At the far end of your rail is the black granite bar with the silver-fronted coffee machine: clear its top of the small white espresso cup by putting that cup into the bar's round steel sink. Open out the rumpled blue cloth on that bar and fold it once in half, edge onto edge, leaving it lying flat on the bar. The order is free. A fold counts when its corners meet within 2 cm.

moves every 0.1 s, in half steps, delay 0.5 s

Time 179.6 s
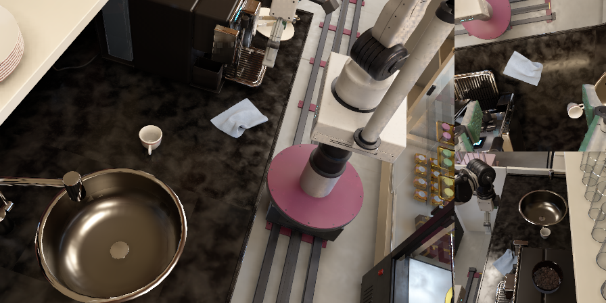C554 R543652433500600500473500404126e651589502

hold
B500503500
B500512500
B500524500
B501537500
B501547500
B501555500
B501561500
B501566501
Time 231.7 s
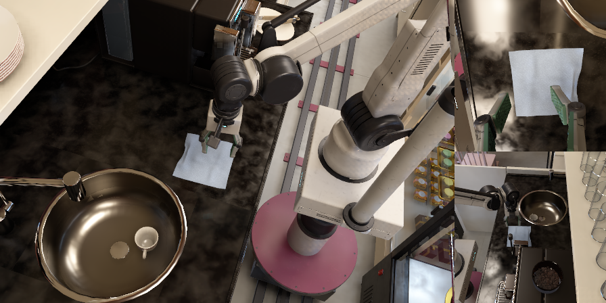C554 R520712398499600500401499514044e625589426

R502538499
R500524500
hold
hold
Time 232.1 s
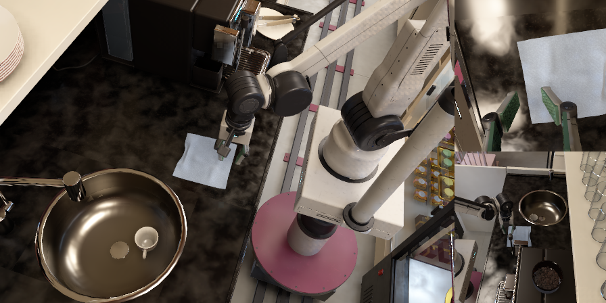C554 R526725400499600500402499520034e620589424

hold
hold
R500504500498502499466
R500506500
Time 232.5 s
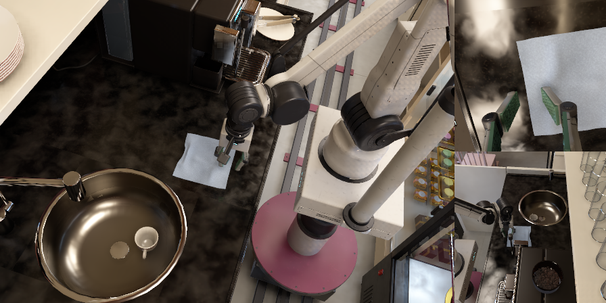C554 R526730400500600501402500520034e616589423

hold
hold
hold
hold
hold
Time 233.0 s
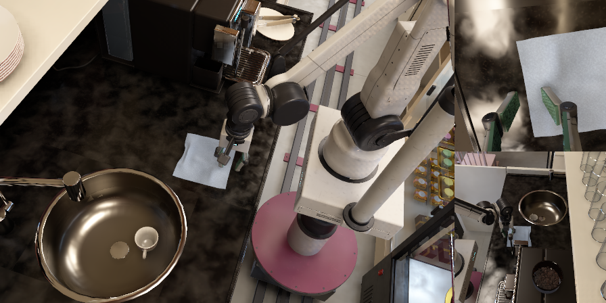C554 R526730400499600500402499521030e615589423

hold
hold
R494490502
R485476504
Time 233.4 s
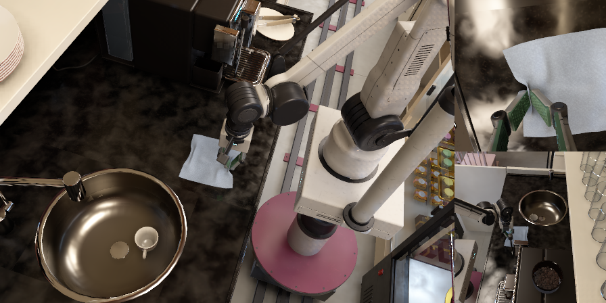C554 R526730400500600500402500521003e615589423

R475456507
R467444510
R457436510
R448436513
R438442516
R428456519
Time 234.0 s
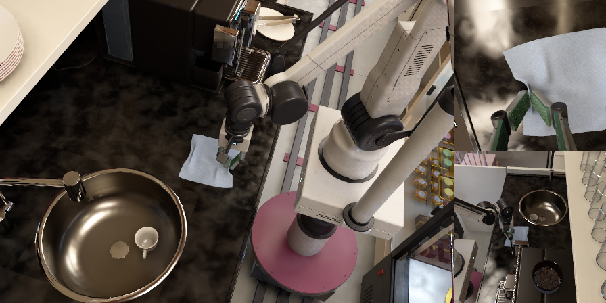C554 R525728401500600500402500521003e617589423

R425484520
R427514519
R438534516
R452544514
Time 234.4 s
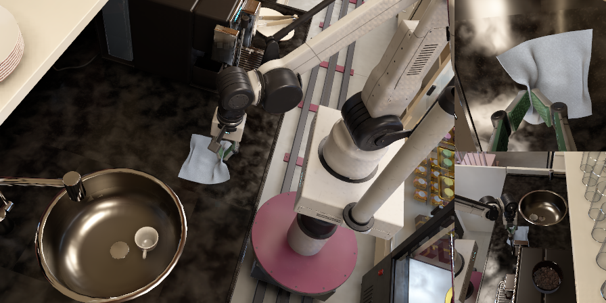C554 R517717402500600499402501521003e619589424

R469546509
R481548506
R488546503
R492542502
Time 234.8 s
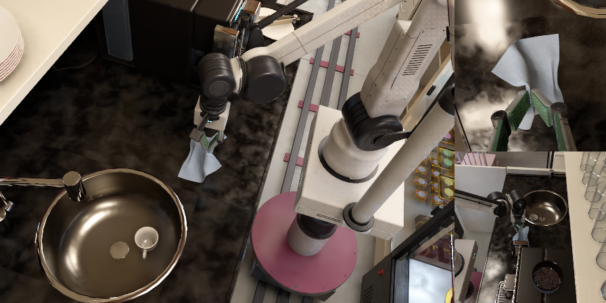C554 R506717405500600499402501521002e609590423

R496530501
hold
hold
R500502500
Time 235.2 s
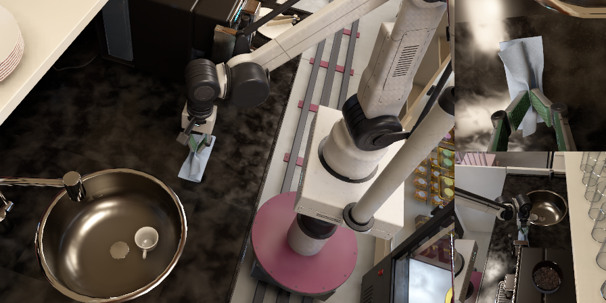C554 R502724406500600499402500521003e600591421

hold
hold
hold
R506500498502494499500
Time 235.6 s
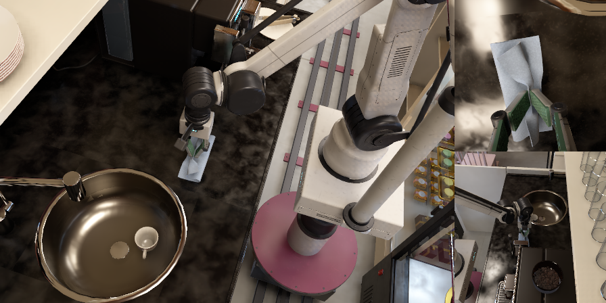C554 R501728407500600499402500521003e597592421

R512500497502490499500
R512500497502490499500
R508500498500492500527
R504500499500496500500
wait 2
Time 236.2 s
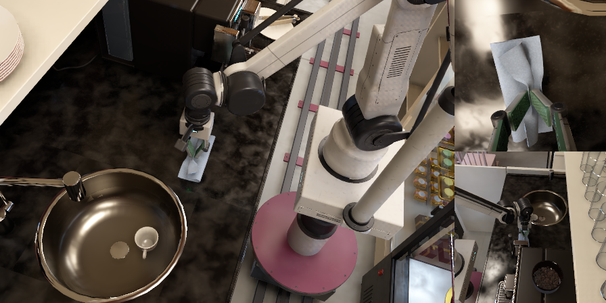C554 R502728406500600500402500519003e597592421

hold
hold
R500498500
R500482500
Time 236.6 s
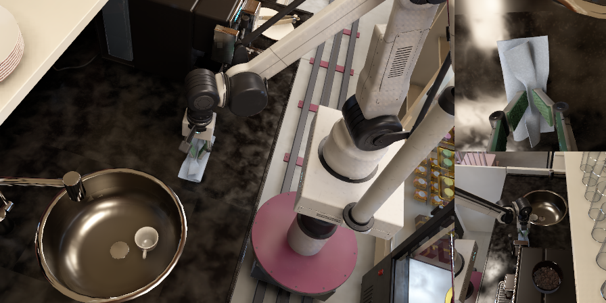C554 R503728406500600500401500516021e598592421

R499460498500500500511
R500428492
R501404481500500500540
R504394463500500500540
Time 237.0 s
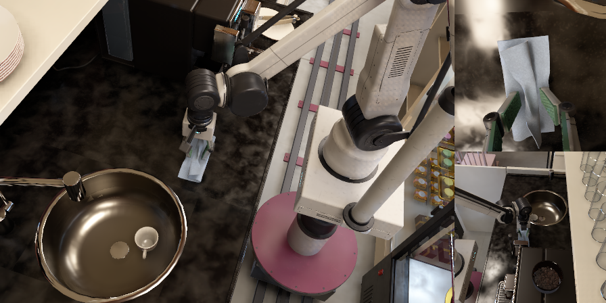C554 R503728406500600500401500516030e598592421

R506396448500500500540
R505414446500500500539
R505434453
R504460470
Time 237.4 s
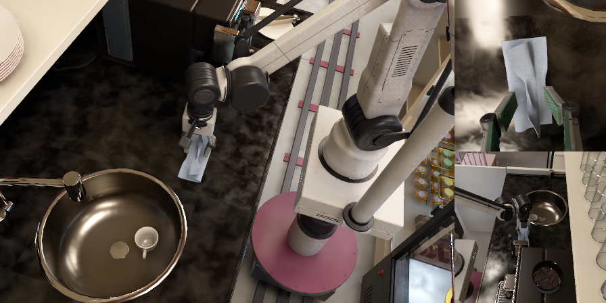C554 R503717405500600500401500516054e605590422

hold
hold
hold
hold
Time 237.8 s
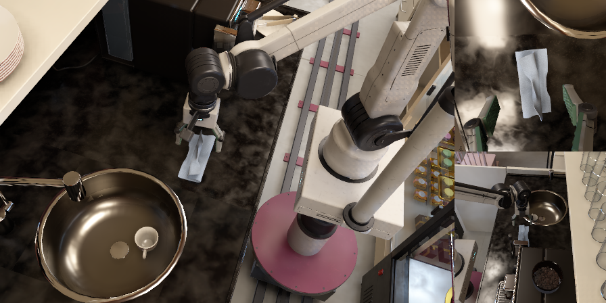C554 R504704397500600501401500516100e614589423

R506514507499498504460
R513532515501494510460
R519550523500490515460
R522560527501488518460
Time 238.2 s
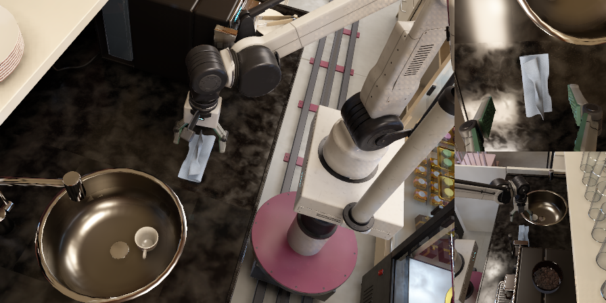C554 R504702396500600501401500516100e615589423

R523566529501486518460
R522568527501486518460
R519568522502488514460
R513564515501494510463
R507562508
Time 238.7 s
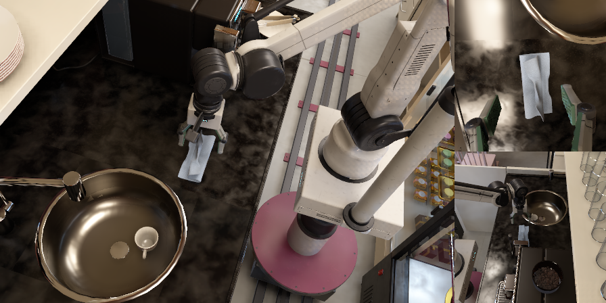C554 R506709398494600500401494512065e617589424

R504560505
R501554502
R500546500
R496528499
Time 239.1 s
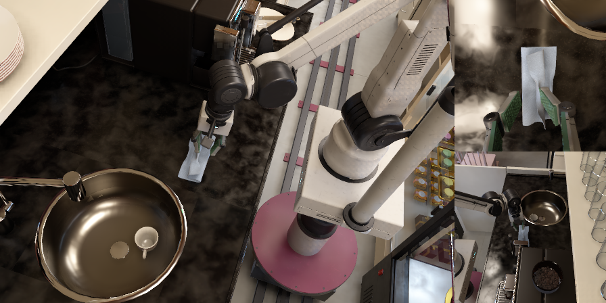C554 R509719402486599500401486505007e618589424

R490514501501500498512
R484508501500498494500
R477506500499498490523
R479502500499500488500
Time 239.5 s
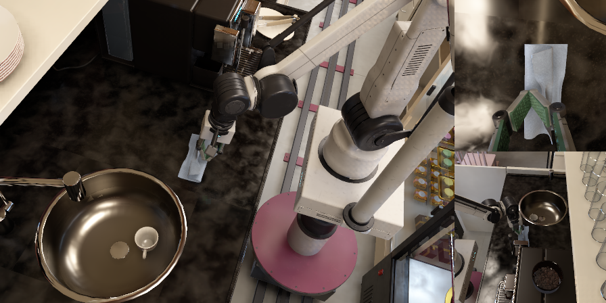C554 R509727403484599500401484505000e611590422

R482498501499500490516
R480500502500500492500
R480500502500500492517
R480502502
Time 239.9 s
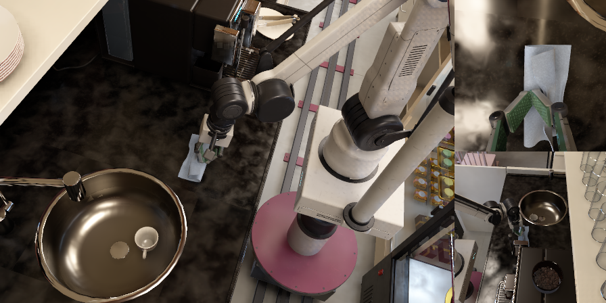C554 R508730403486599501401486505013e606590421

R480502502501500496518
R485502500
R492502500499500498500
R496502499
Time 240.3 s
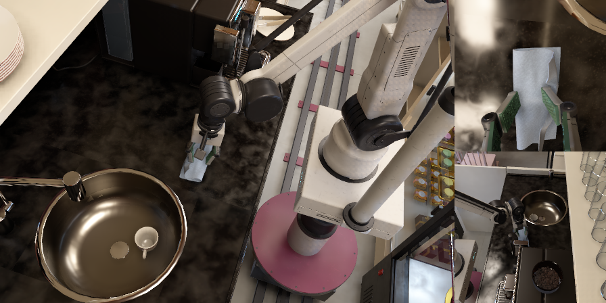C554 R505729403492600500400492505037e602591421

R498500501
R498484501
R500462500501500502506
R503428495500500500500
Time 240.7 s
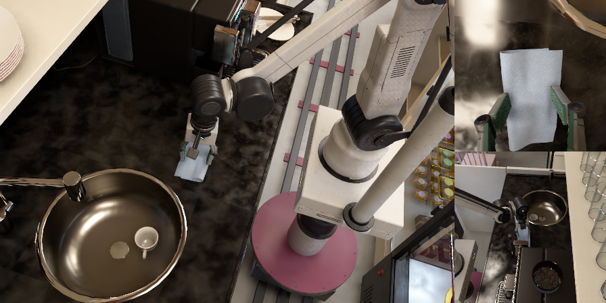C554 R502729403495600500400495505060e599591420

R506402486499500498528
R513388473501500496500
R518388461500500494528
R518404461500500492500
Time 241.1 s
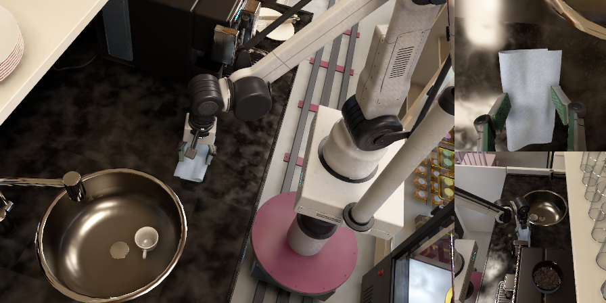C554 R502728403495600500400495505060e600591421

R515426466
R510454478
hold
R503492495499500498500
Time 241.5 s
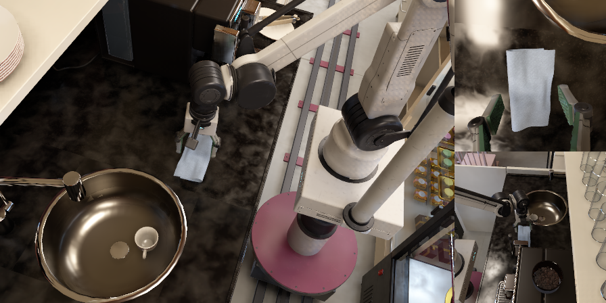C554 R503712400497600500400497505098e612589422

hold
hold
hold
R496504501500490500460
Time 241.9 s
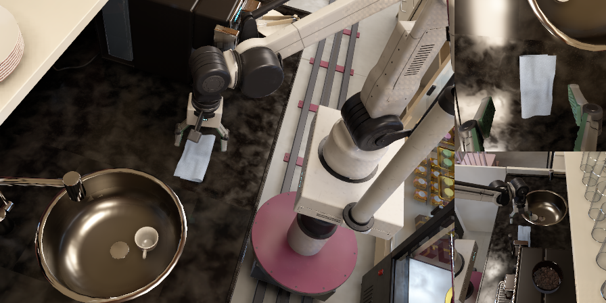C554 R505702396499600500400499505100e617589423

R490510501502476501460
R482520501505456503460
R475528501508440506460
R471534500508426506460
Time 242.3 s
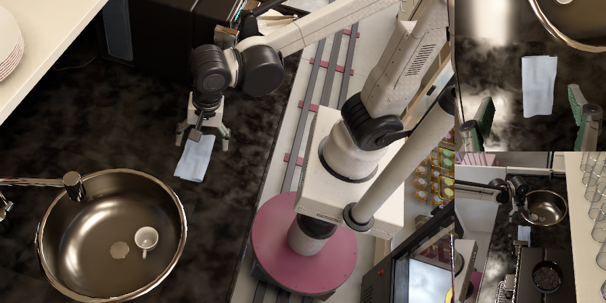C554 R505702396500600500400500505100e617589423

R469538501509418508460
R465540500509412508470
R465542500510412507500
R465540500510410507500
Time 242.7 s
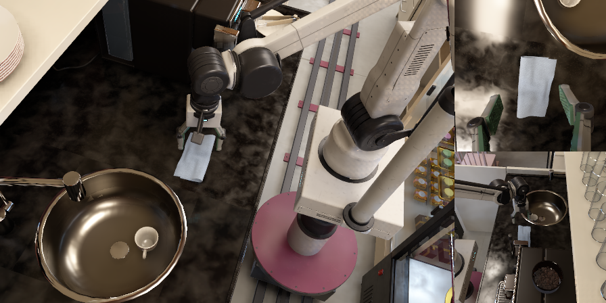C554 R502705396498600502402498482059e614589423

R463542501510410507500
R465540500510410507500
R466540499509414508500
R473538500508424506500
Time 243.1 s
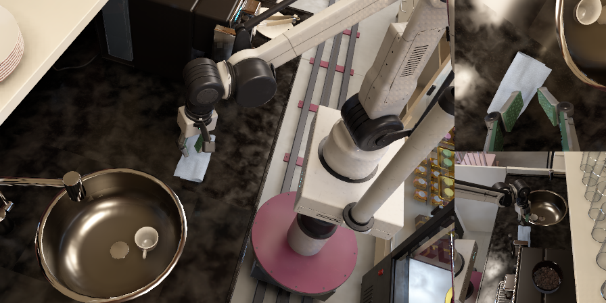C554 R498711396493600504417497444022e608590421

R477538500506438507500
R484546501505460503500
R489552499502478501500
R494552500
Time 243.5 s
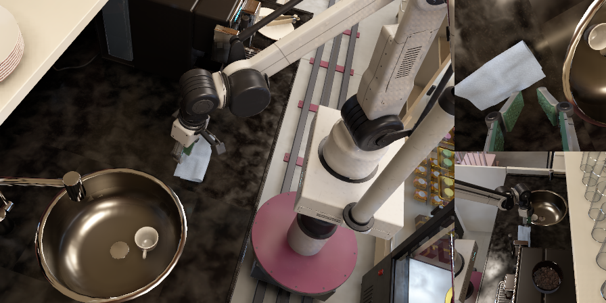C554 R492717396487599505453498412022e602591419

R498542501
R500526500
R502514499
R506504498
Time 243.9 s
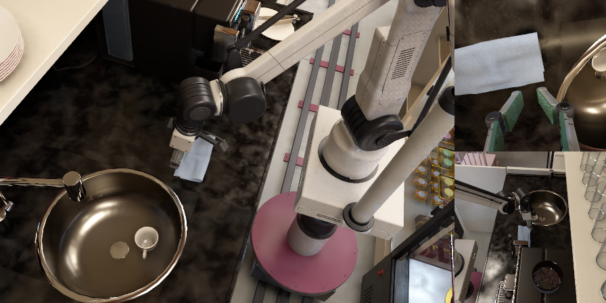C554 R489724396483599504478500402022e596592418

R512502497
R515502496
R515502496
R514502498
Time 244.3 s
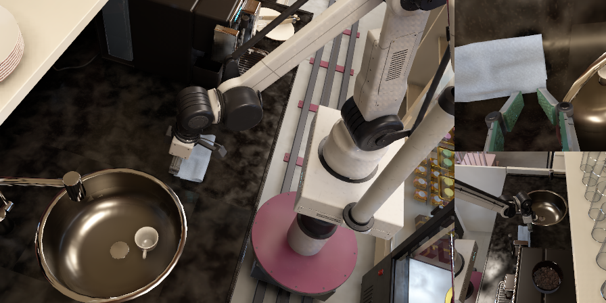C554 R489729396483599503479500402022e592593417

R512500499
R508486500
R506468498500502500505
R508448500500510500500
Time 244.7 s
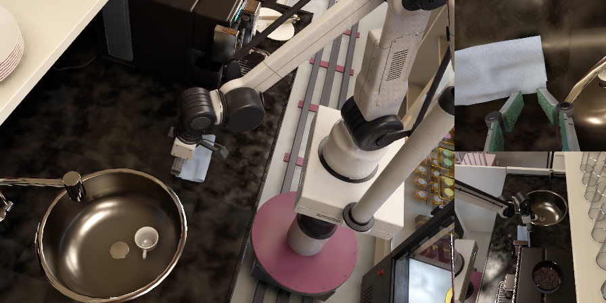C554 R491729395483599503479500402022e593593417

R513438500498522499517
R519440501495542497500
R524446503492560494522
R528452502491572492500
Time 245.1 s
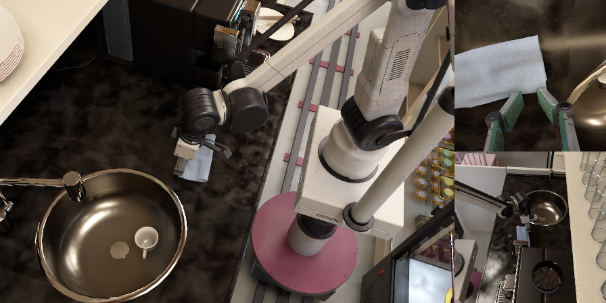C554 R492728395483599503479500402025e596592418

R532454503491578492522
R534456503491580492500
R536458502491580492522
R534458503491582490500
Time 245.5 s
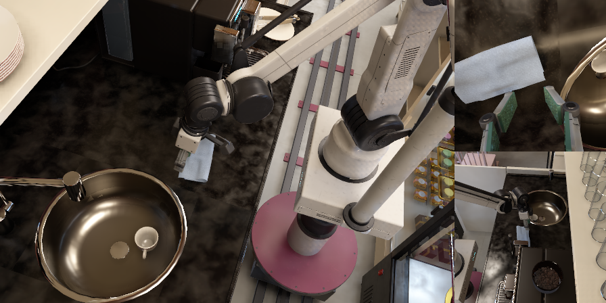C554 R495719395485599504462498408048e604590420

R534458501491580490518
R532460501491576492500
R530464502493568492510
R523472501494556493500
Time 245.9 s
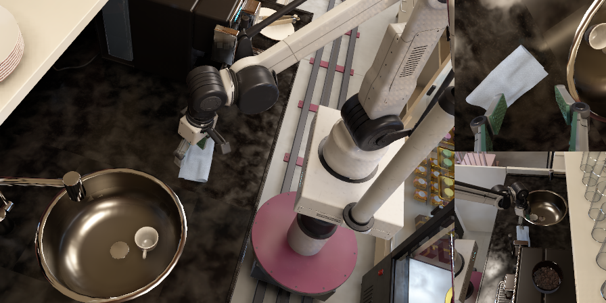C554 R500711395492600504427497432077e610590421

R516478499494542495500
R510486499497526497500
hold
hold
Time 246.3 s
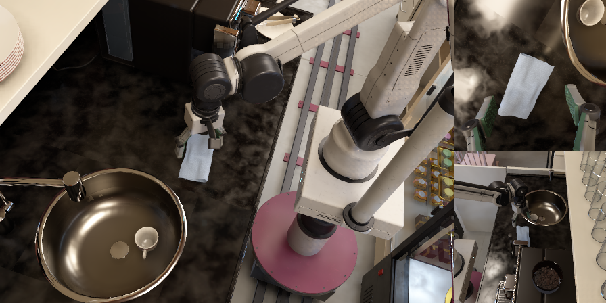C554 R505704396498600502404499471100e616589423

hold
hold
hold
hold
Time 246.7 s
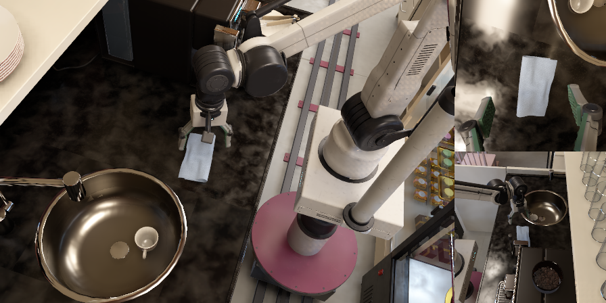C554 R507702396500600500401500485100e618589424

hold
hold
hold
hold
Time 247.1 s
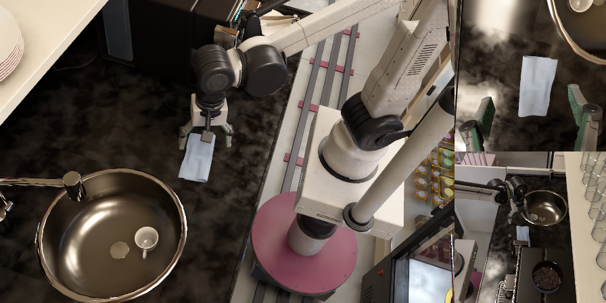C554 R507702396500600500401500486100e618589424

hold
hold
hold
hold
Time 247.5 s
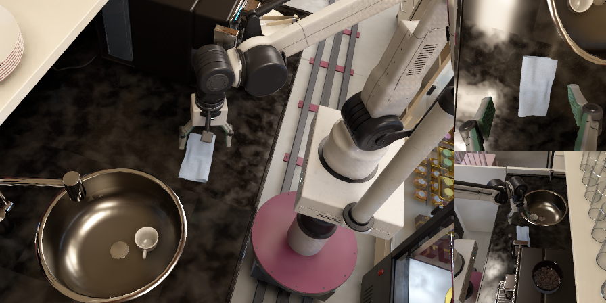C554 R507702396500600500401500486100e618589424

done
